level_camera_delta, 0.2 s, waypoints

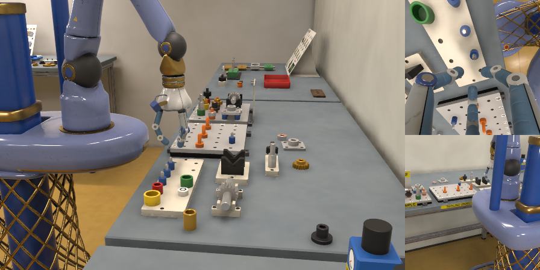R -76 367 1127, 1 100 1, -53 0 85, 34, tips 0 -25 147, 22 12 146, -22 13 146. Base. Camera 446, 0 30 95, 100 1 0

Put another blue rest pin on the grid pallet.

R489506487500500500501t500500500i500500500m500500500 B500500500
